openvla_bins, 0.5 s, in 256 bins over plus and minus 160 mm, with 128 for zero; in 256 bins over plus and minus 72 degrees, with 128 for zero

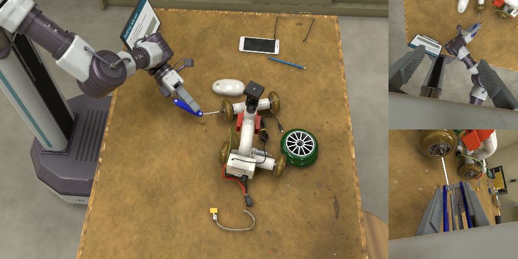R 10 -55 1243, 66 75 -2, 6 -8 -99, 36. L -35 -409 940, 2 50 86, -9 86 -50, 104. Camera 1896, -2 -50 -86

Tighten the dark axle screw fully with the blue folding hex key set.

130 127 128 128 128 128 0 128 128 128 128 128 128 255
